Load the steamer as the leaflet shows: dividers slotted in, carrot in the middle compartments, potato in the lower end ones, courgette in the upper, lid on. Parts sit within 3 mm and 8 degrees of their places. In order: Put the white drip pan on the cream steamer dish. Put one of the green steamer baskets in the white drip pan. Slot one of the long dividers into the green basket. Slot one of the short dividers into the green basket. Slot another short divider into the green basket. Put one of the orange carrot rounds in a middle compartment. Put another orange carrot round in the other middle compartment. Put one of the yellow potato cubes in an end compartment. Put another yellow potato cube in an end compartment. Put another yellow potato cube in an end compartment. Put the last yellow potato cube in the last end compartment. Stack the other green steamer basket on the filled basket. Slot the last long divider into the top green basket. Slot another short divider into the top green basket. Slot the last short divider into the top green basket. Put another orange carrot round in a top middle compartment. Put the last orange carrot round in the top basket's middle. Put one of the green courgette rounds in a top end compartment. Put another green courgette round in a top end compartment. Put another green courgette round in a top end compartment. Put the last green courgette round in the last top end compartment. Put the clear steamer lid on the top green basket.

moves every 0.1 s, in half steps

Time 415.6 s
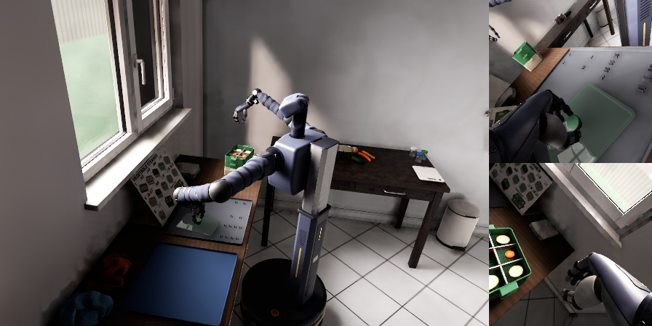C528 R504710813500600500401500484014t515532625i521561625m504561626r488562622l472563609e584687772 L454772610500600499446499416016t515475625i515432626m507457574r490460566l479461559e486686543

Lt501479493i503522492m500500497r500500497l500500498
Lt503470489i505530488l501500497
Lt503470489m500500497r500500497
Lt503469487i505530487m500500497r500500497l501499497
L501486503t503469488m500500497r500500497
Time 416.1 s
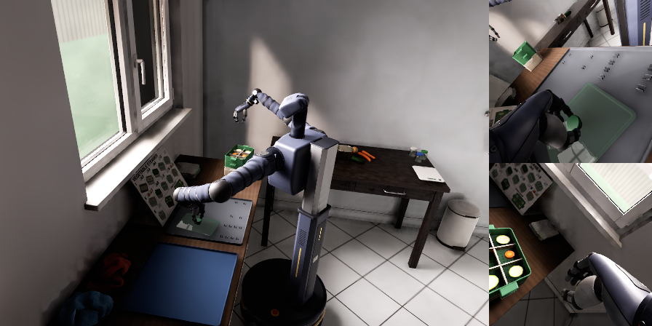C528 R503710813500600500401500484014t515532625i521561625m504561626r488562622l472563609e584687772 L454772610500600499446499416013t515473624i515434625m507457571r490460563l479461556e486686543

L503464505500498500500t502472489i504529488m500500497r500500497l500500498
L501448528500490500500t504473490m500500497r500500497l500500498
L501444561500478500500t508474490i499528488m500500497l500500498
L503448587500470500500t509475491i503526490m500500497r500499498l500499498
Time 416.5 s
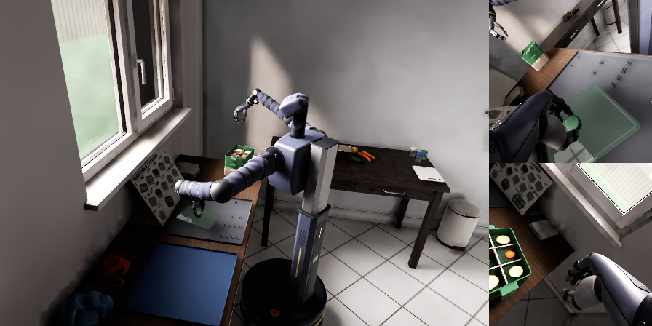C528 R504710813500600500401500484014t515532625i521561625m504561626r488562622l472563609e584687772 L454762617500600499453499412013t513472624i517433625m507457567r491460559l479460553e487685542

L507454599502468501500t507477492i502523492m500500497l500499498
L513458601502466501500i497524491m500499498r499499498
L520456597500466500500t507475491i498526490m500499498r499499499l500499499
L523454594502466501500t505476491i501525490r499499499
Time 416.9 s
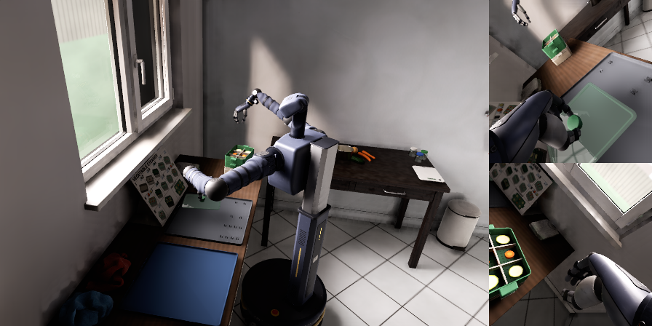C528 R503710813500600500401500484014t515532625i521561625m504561626r488562622l472563609e584687772 L457753639500600499476499403013t518473624i515433625m507456564r490459557l478459551e481686547

L523458594502464501500t502478493i504522493m500499499r500498499
L527460595501464498500t500480494i503520494
L529460596501466498500t500481494i503519494
L531460597502466501500t499482494i503518494e440506573
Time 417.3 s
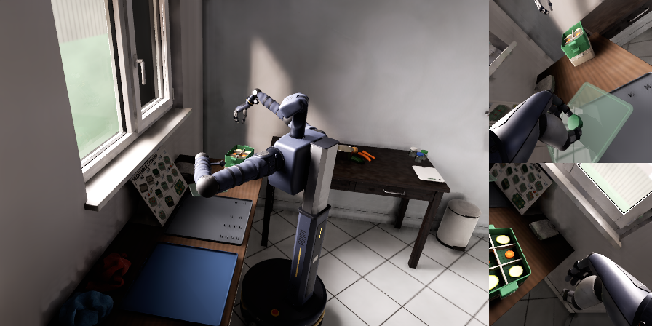C528 R503710813500600500401500484014t515532625i521561625m504561626r488562622l472563609e584687772 L463744660501600499502499400014t519473624i515433625m507455563r490457556l478458551e470689557

L536460596502464501500t499483495i503517495e437500589
L540464595500464500500t499482494i503519494e437498601
L542468596500466500500t501478493i504522492e441498620
L541470598500468500500i504523492e448492630
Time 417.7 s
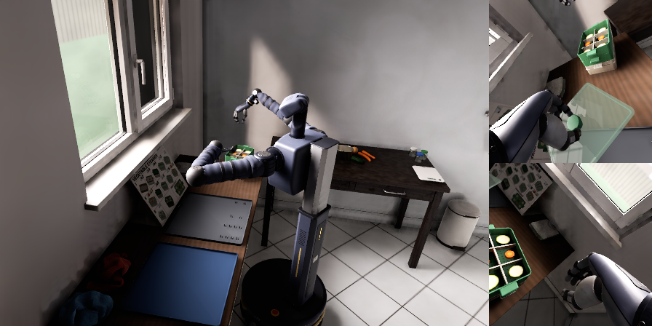C528 R503710813500600500401500484014t515532625i521561625m504561626r488562622l472563609e584687772 L471736681500600499528499404014t517473624i515433625m507455563r490457556l478458551e456689580

L539472597500468500500t501474491i504526490
L539476597502470501500t501473491i504527490
L539480597502472501500
L542484596500474500500
